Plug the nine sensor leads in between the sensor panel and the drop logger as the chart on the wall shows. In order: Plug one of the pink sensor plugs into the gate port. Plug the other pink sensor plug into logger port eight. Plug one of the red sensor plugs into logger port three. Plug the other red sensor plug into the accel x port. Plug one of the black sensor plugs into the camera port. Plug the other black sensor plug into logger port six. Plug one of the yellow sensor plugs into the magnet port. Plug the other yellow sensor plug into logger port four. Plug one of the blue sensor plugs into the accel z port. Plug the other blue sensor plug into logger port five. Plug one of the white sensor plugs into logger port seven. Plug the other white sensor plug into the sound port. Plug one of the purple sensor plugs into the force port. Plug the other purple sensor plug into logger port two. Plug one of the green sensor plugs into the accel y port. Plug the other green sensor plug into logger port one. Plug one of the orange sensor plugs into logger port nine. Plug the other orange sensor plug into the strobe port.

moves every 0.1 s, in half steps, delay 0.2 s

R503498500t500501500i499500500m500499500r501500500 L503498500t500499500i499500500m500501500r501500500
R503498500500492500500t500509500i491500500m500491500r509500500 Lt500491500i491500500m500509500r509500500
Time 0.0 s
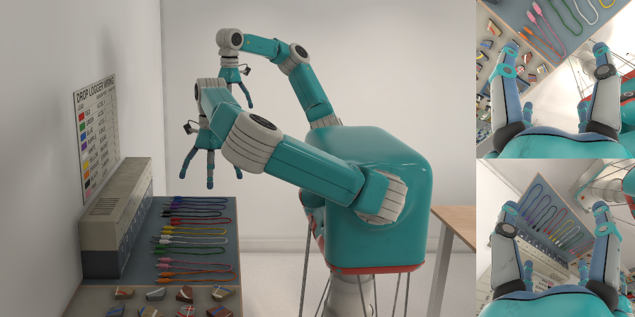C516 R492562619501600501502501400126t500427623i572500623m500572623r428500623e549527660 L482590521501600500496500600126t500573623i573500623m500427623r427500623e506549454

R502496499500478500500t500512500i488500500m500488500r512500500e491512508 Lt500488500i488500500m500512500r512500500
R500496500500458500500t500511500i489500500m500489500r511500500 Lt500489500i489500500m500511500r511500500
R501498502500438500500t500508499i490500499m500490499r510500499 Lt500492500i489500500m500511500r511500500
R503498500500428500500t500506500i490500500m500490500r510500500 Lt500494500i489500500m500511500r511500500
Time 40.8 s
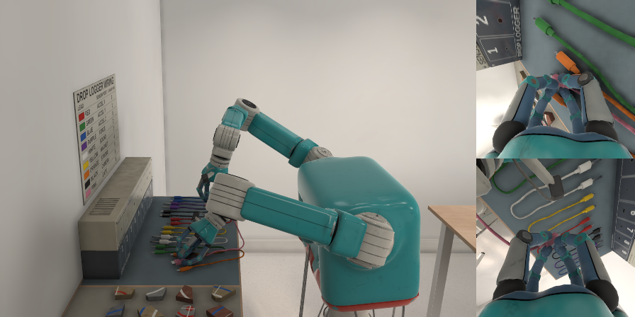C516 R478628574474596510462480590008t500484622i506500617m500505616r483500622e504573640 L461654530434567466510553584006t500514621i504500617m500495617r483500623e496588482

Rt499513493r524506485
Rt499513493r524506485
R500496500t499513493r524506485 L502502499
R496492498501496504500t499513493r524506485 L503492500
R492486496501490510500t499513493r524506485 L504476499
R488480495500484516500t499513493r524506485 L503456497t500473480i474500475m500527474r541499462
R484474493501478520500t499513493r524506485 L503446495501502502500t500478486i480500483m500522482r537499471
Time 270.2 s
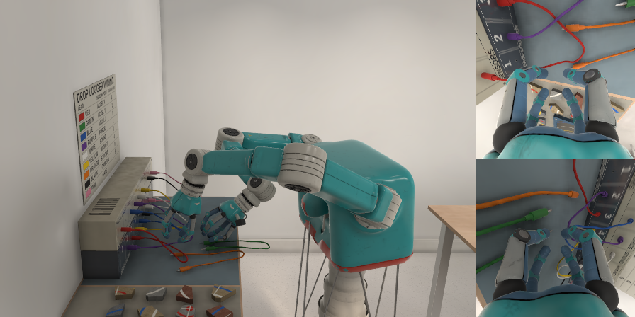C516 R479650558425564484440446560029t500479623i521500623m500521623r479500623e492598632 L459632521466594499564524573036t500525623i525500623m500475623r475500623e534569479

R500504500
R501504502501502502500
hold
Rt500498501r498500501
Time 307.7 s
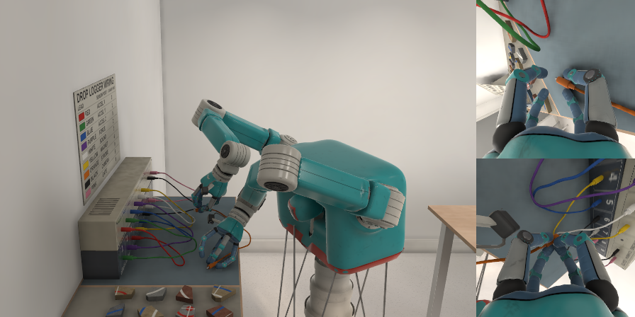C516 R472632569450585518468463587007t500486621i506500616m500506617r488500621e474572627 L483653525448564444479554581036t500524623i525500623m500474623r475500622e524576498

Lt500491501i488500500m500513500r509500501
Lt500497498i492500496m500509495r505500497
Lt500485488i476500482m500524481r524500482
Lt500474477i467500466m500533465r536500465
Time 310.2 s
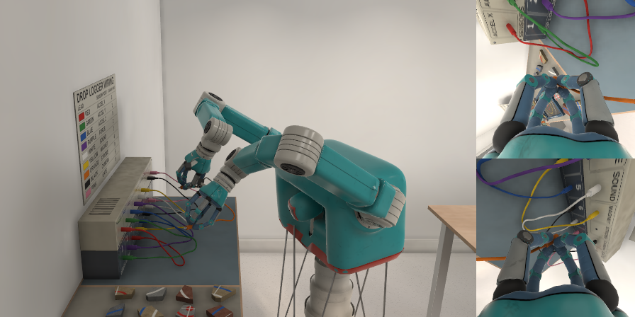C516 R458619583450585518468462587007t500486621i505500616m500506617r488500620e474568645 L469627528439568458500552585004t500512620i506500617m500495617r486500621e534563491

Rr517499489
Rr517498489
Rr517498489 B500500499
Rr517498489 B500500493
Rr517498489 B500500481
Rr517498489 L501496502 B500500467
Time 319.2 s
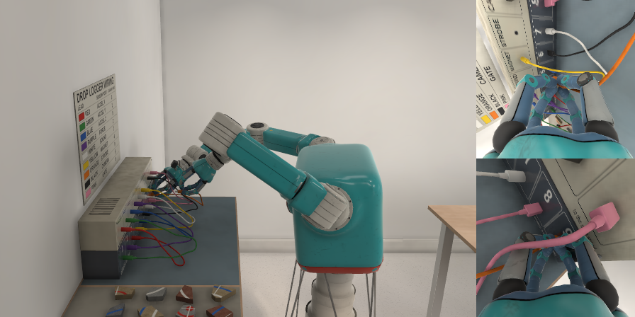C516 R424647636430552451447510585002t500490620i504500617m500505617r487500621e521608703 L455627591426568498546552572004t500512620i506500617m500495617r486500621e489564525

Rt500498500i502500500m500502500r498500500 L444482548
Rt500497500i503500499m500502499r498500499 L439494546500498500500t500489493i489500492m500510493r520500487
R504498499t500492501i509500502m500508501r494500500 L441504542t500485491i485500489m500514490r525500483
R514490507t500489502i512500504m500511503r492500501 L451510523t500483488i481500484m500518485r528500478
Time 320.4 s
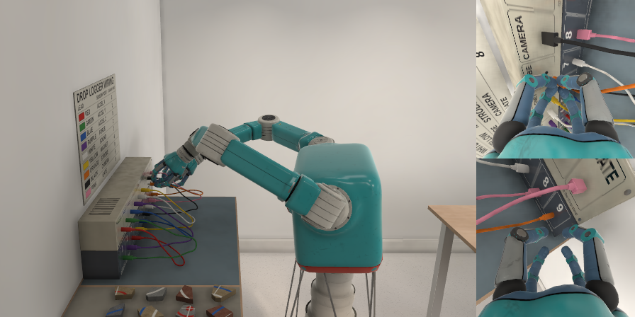C516 R436640651429551451448509585034t500476623i523500623m500523623r476500623e535601715 L430626606427568497545552572003t500511620i506500617m500495617r486500621e487574539

Ri501500500
hold
hold
hold
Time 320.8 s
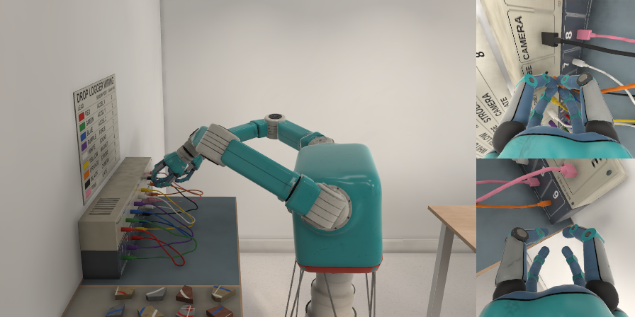C516 R439638658429551451448509585034t500476623i524500623m500524623r476500623e540601718 L430626606427568497545552572003t500511620i507500617m500495616r486500621e487574539

L498496501500508500500
L493496504502516499500
L488496502502514499500
L488496502500508500500
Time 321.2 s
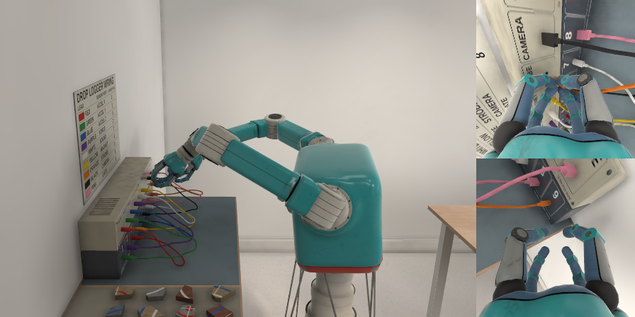C516 R439638658429551451448510585034t500476623i524500623m500524623r476500623e540601718 L429626606427568500548552570003t500511620i507500617m500495616r486500621e486574537

L487496500
L489498499
hold
Lt500488492i487500491m500512492r523500485
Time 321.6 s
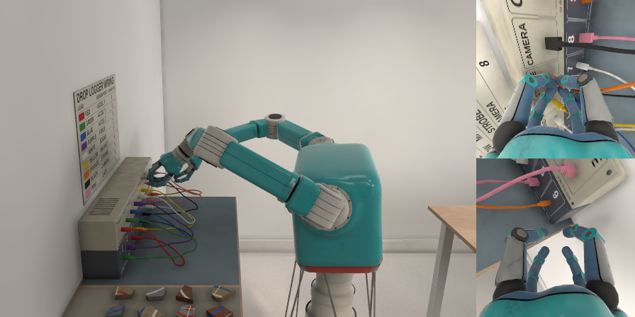C516 R439638658429551451448509585034t500476623i524500623m500524623r476500623e540601718 L427626606427568504552551568003t500511620i507500617m500495616r486500621e485575536

Lt500485489i482500486m500516487r527500480
L496496498t500482487i479500483m500519484r530500476
Lt500480485i476500479m500522480r534500471
Lt500477482i473500475m500525476r536500466
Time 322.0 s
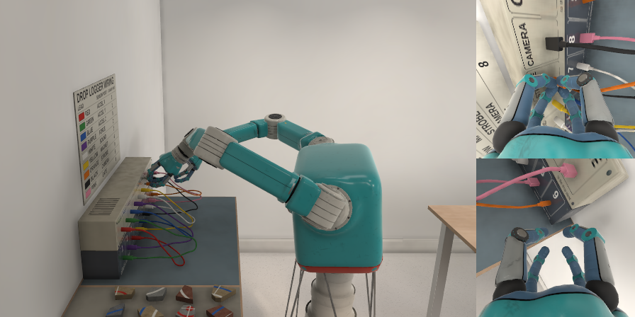C516 R439638658429551451448509585034t500476623i524500623m500524623r476500623e540601718 L426626606427569504552551568002t500511619i506500617m500496616r486500621e485575536

L496496498500500500500t500476480i472500473m500526474r537500463
L496496498499496493500
L494496500500492487500
L490498498501492492500
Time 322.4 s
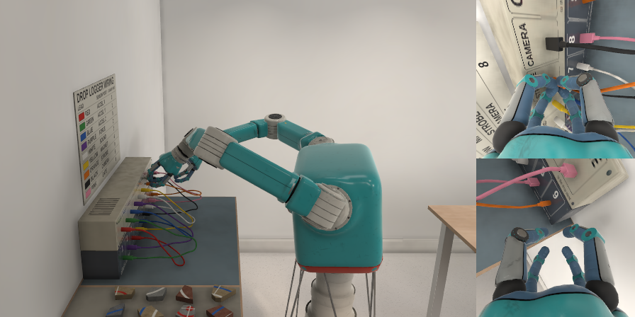C516 R439638658429551451448509585034t500476623i524500623m500524623r476500623e540601718 L426626607428569504553551568000t500510619i506500616m500497616r486500621e485575536

L486498496500496497500
L480498496
L476498494
L478498493
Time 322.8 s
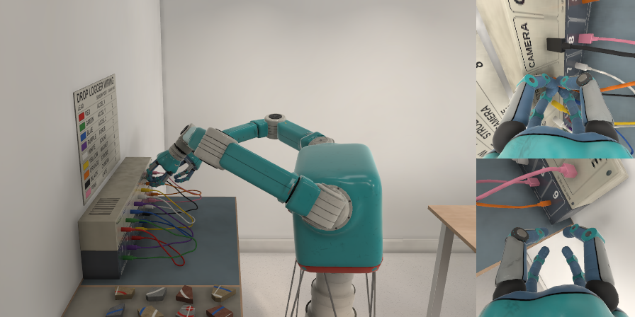C516 R439638658429551451448509585034t500476623i524500623m500524623r476500623e540601718 L426626607433574502554547570000t500510619i506500616m500497616r486500621e485577539

L482500494
hold
hold
R507484486510496502500 L493498498t500477481i473500474m500525475r537500464
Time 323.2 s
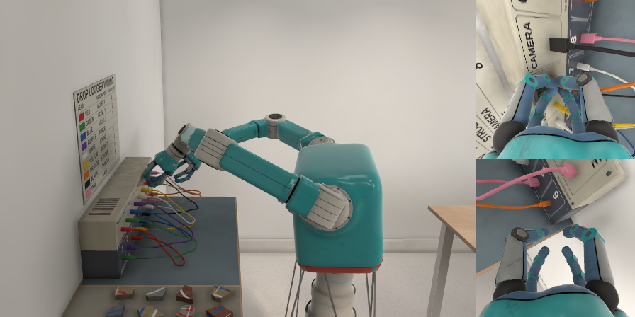C516 R439638658429551451448509585034t500476623i524500623m500524623r476500623e540601718 L424626607433574502554547570000t500510619i506500616m500497616r486500621e485577539

R515468471518490506500 L500498500t500484489i481500485m500517486r530500477
R523458462522486507500 Lt500500499i501500500m500497501r509500494
R528456458526486509500 L501498502t500513504i516500507m500481507r492500502
R529458454528486511500 Lt500515504i518500506m500479507r489500502
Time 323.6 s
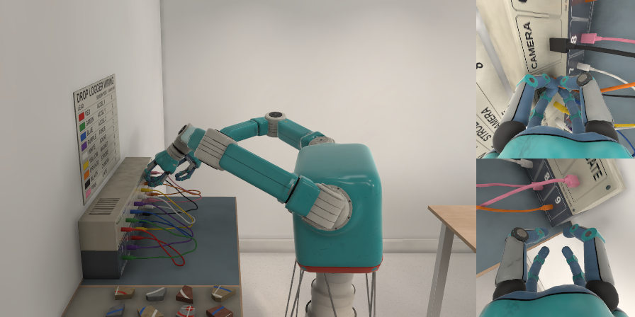C516 R441634653430554452444500583034t500476623i524500623m500524623r476500623e540597717 L424626607432574501553548570000t500510619i506500616m500497616r486500621e485577539

R530464451526486509500t500495500i504500500m500504500r496500500 L503498500t500516505i515500505m500483506r488500503
R530468451525486508500t500487500i513500500m500513500r487500500 L507488499t500508502i511500503m500485505r490500502
R528468450525486508500t500479500i521500500m500521500r479500500 L512478495t500501501i509500503m500486504r497500501
R530470449526486509500t500479500i522500500m500522500r478500500 L523472493t500498499i508500502m500487503r501500500
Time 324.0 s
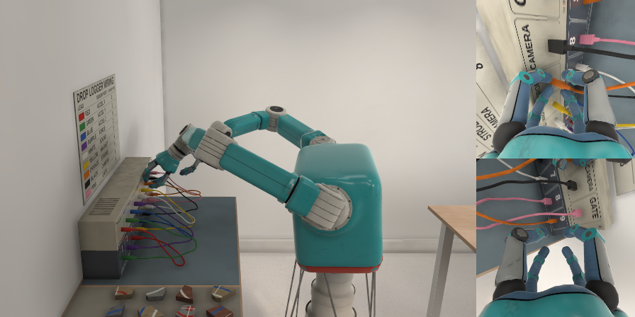C516 R447627645431557456437482575036t500475623i525500623m500525623r476500623e539592716 L425626607432574501553548570026t500524623i518500621m500485620r477500623e485577539

R533472449526486509500e485468479 L535472486501502502500i503500501m500490502
R534472447526484509500e485464476 L539480456500508503500i499500500m500499500
R534474445526484509500 L537490426501512504500m500504499
R534478445526486509500 L535494415501514504500m500505499
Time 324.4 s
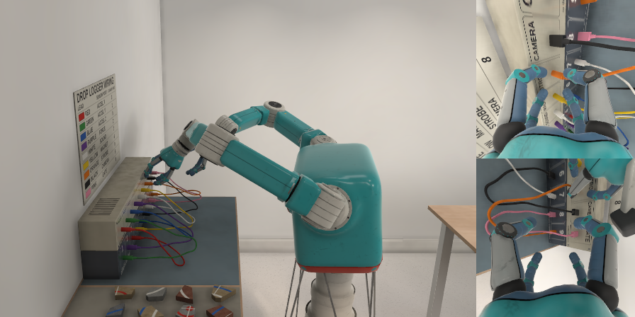C516 R453621634432561460431464563079t500453623i546500623m500546623r454500623e536586712 L430621606432573502553548570041t500525623i527500624m500471624r475500624e486572536

R533480449523486509500 L535492421500514503500m500504499e511474404
R523486465515492505500 L537490424500514503500
R511492485507496502500 L538488421501514504500t500505501i504500500m500497500r496500500
L536488419501514504500t500513501i513500500m500488500r487500500
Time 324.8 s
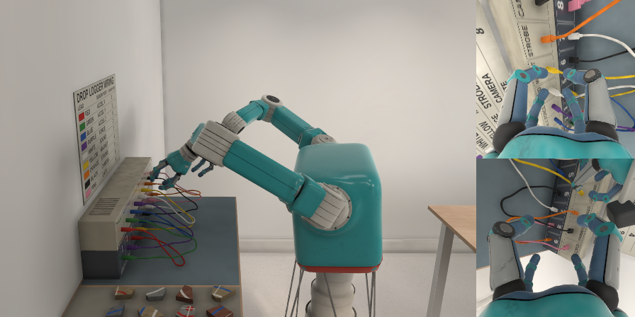C516 R460616622431564464428448546085t500451623i549500623m500549623r451500623e532579705 L437620589430571509559549564037t500524623i525500624m500474624r475500623e487566514

L536490422500514506500t500521501i521500500m500479500r479500500
L538490421500514506500t500520500i521500500m500479500r479500500
R502498499 L536490419500514503500i515500499
L536490419500514503500e553510402
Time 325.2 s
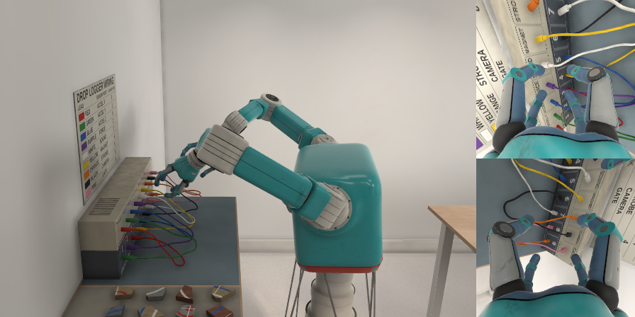C516 R462616621432564465428446543085t500451623i549500623m500549623r451500623e531578704 L445618572429568518563551558056t500536624i534500624m500466624r466500624e492564492

L536490419501514504500e563516404
L536492422501514504500
L533496430500512503500
L520496459
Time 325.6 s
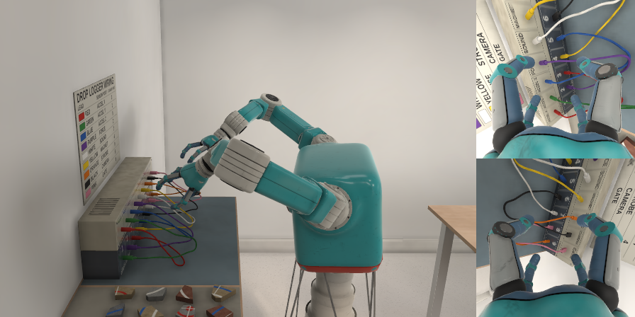C516 R462616621432564465428446543085t500451623i549500623m500549623r451500623e531578704 L454616552429565527568553550084t500549624i549500623m500452624r452500624e508569465

L508496488
L500498500500500500500
hold
hold
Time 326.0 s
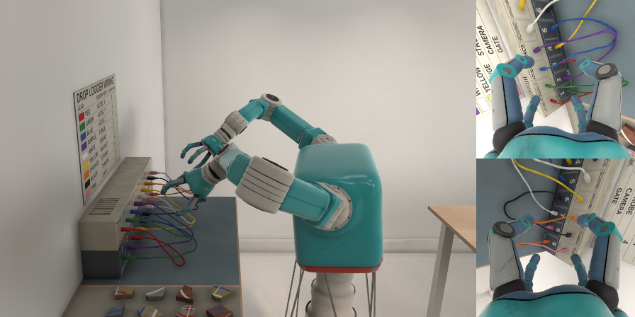C516 R462616621432564465428446543085t500451623i549500623m500549623r451500623e531578704 L458616544430564530570554547084t500549624i549500623m500451623r451500624e513572459

hold
hold
hold
hold
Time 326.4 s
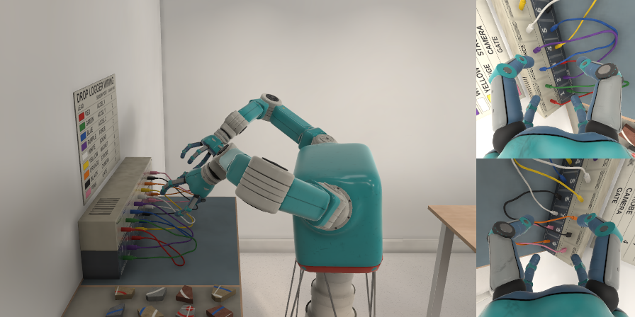C516 R462616621432564465428446543085t500451623i549500623m500549623r451500623e531578704 L458616544430564530570554547084t500549624i549500623m500451623r451500624e513572459

hold
hold
hold
hold
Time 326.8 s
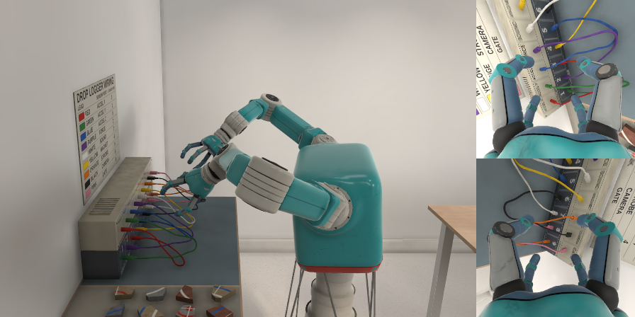C516 R462616621432564465428446543085t500451623i549500623m500549623r451500623e531578704 L458616544430564530570554547084t500549624i549500623m500451623r451500624e513572459

hold
hold
hold
hold
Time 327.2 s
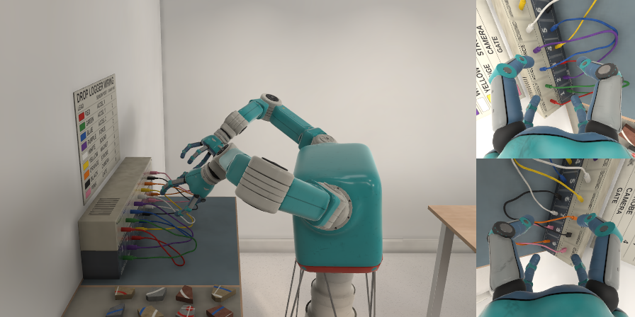C516 R462616621432564465428446543085t500451623i549500623m500549623r451500623e531578704 L458616544430564530570554547084t500549624i549500623m500451623r451500624e513572459

hold
hold
hold
hold
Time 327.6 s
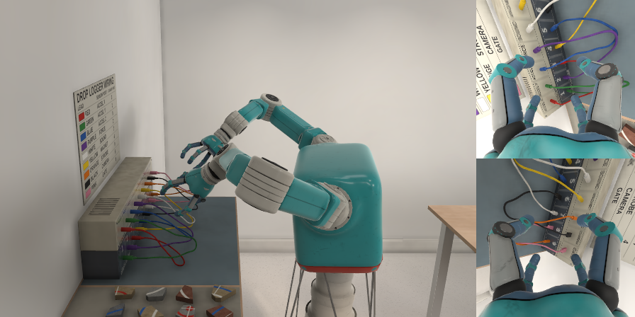C516 R462616621432564465428446543085t500451623i549500623m500549623r451500623e531578704 L458616544430564530570554547084t500549624i549500623m500451623r451500624e513572459

done
